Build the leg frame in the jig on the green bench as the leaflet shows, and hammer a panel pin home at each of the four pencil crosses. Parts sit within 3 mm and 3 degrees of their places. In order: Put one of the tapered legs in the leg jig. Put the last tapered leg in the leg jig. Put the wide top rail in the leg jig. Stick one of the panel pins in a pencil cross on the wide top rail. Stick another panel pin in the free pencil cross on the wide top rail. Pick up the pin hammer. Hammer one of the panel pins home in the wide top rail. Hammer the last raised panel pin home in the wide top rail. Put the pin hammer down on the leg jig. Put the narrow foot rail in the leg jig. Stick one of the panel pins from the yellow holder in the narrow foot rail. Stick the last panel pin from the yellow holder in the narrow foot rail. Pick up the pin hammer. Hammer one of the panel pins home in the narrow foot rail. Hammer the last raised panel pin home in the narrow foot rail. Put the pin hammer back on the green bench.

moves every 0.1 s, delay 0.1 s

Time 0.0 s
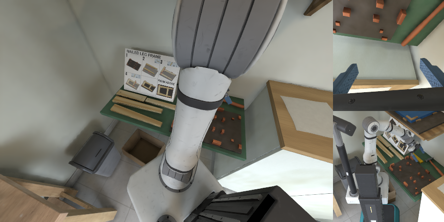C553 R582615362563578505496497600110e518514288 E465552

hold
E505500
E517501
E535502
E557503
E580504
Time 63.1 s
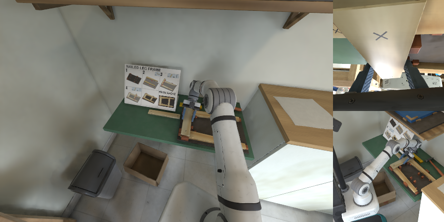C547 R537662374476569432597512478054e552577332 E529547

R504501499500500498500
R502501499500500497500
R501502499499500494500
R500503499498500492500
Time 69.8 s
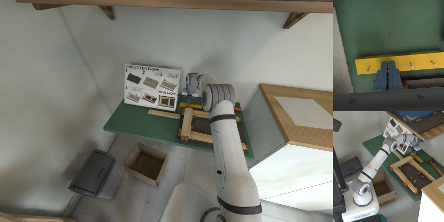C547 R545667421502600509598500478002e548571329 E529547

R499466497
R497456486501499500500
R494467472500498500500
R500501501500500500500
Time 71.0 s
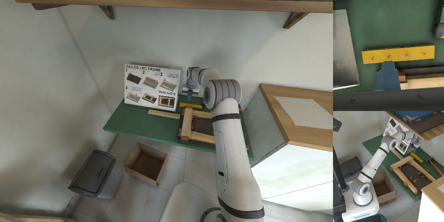C547 R545656420502600510598500478001e547566326 E529547

R501506502
R500507500
R500514500
R500517501
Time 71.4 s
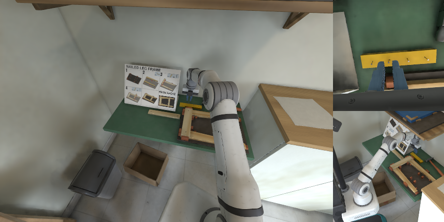C547 R545659422502599510598500478013e548568328 E529547

R501514500
R501509499
R501507500
R500505500
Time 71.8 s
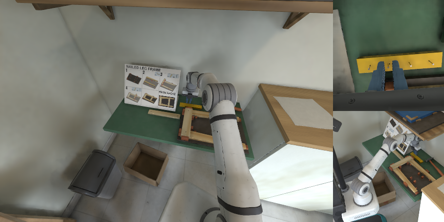C547 R545665422502600510598500478013e548571329 E529547

hold
R500500500
hold
R500500500499500500487
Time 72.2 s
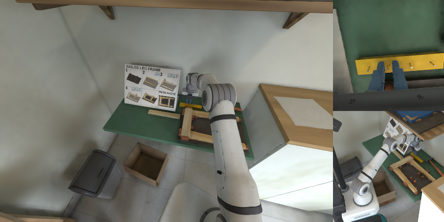C547 R545666422502599510598500478013e548572329 E529547

hold
hold
hold
hold
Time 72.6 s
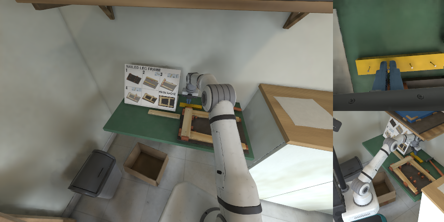C547 R545666422502600509598500478003e548572329 E529547

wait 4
R501498499
R500496499
R500494499
R500493499
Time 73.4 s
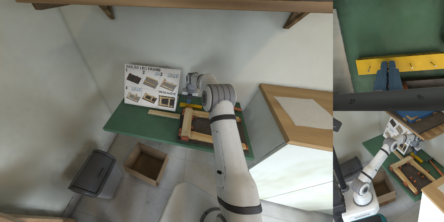C547 R545666421502600509598500478002e548572329 E529547

R500491499
R500488500
R500485500
hold
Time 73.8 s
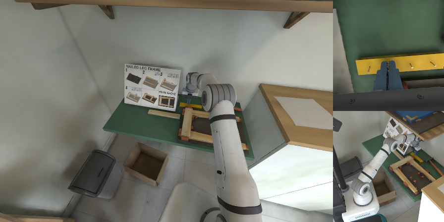C547 R545666421502600508598500478002e548572328 E529547

R500486499
hold
hold
R500500501500500500500
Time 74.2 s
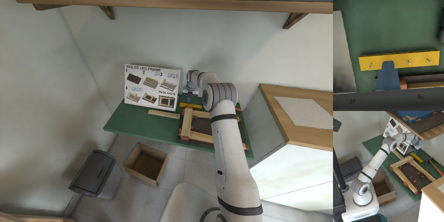C547 R545663421502600509598500478000e548570328 E529547

hold
hold
R500501499
hold
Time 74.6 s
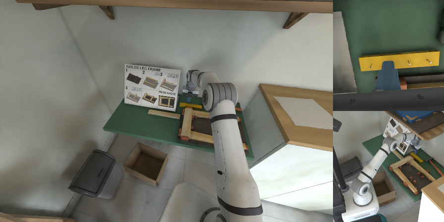C547 R545662422502600509598500478000e548570328 E529547

R500500500500500500514
R500500500500500500512
R500500500
hold
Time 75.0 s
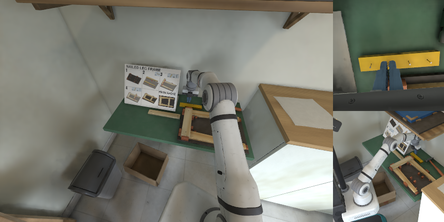C547 R545662422502600509598500478012e548570328 E529547

hold
R500504499
R500509499
R500510499
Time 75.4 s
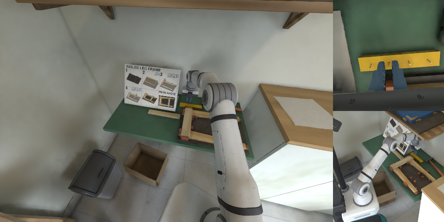C547 R545663422502600509598500478012e548570328 E529547

R500508499
R500505499
R500503499
hold
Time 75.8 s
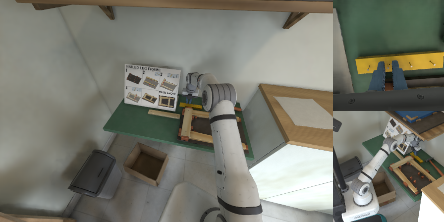C547 R545666421502600509598500478012e548571329 E529547

hold
R500500500500500500488
R500500500
hold
hold
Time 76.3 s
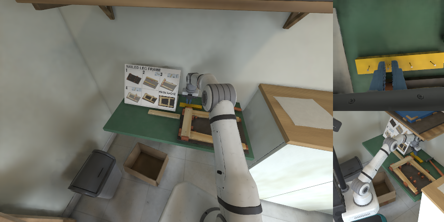C547 R545666421502600509598500478003e548572329 E529547

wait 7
R500498500
hold
R500497500
hold
hold
hold
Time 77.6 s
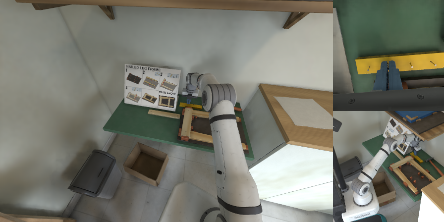C547 R545666421502600509598500478002e548572329 E529547

hold
hold
R501497500
R502497500
R503497499
R504497499
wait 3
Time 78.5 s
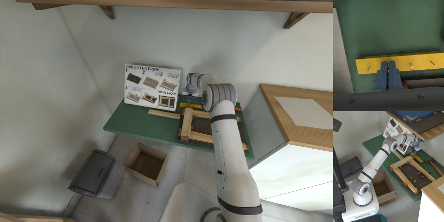C547 R545666421501600509598501478002e548571329 E529547

hold
hold
R503497499
R501497499
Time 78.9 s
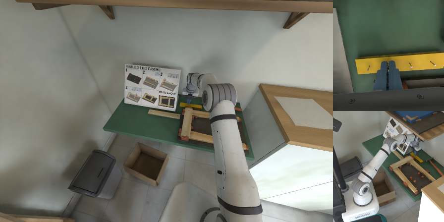C547 R546666421501600509598501478002e548571329 E529547

R500497498
R499497498
R499497497
hold
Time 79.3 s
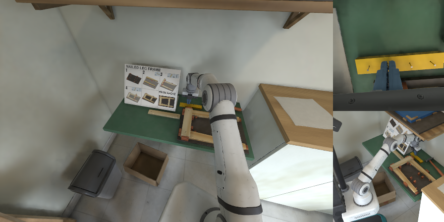C547 R545666421502600510598500478002e548571328 E529547

R499497496
hold
hold
R499497497
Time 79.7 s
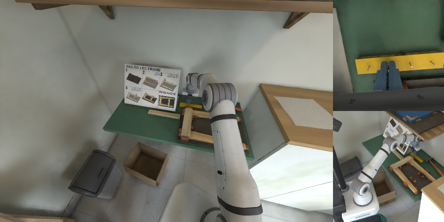C547 R545666421502599510598500478002e548570328 E529547

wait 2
R499497496
R499497495
hold
R499497494
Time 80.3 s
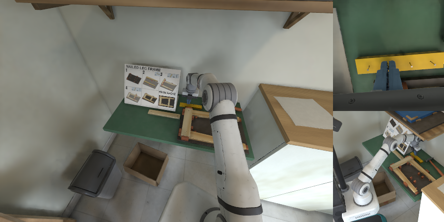C547 R545666421502599510598500478002e548570328 E529547

hold
hold
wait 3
R499497494
R499497493
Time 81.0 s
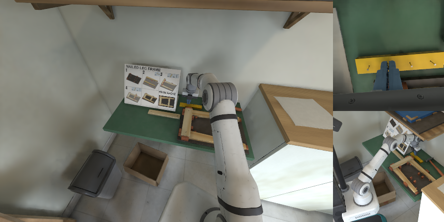C547 R545666420502599511598500478002e548570328 E529547

hold
R498497492
hold
hold
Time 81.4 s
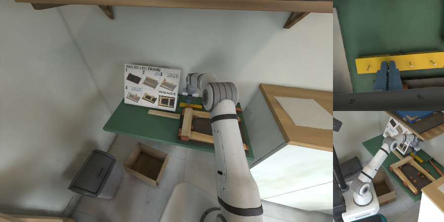C547 R545666420502599511598501478002e548569327 E529547

hold
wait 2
R499497494498500501500
R500496495498500502500
R501496497499500503500
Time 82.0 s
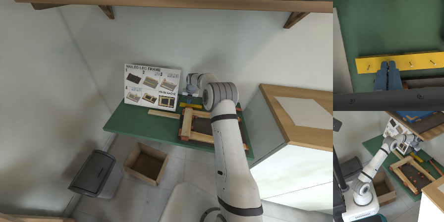C547 R545666420501599511598501478002e548569327 E529547

R502496498
R503495499500500502500
R504495500500500502500
hold
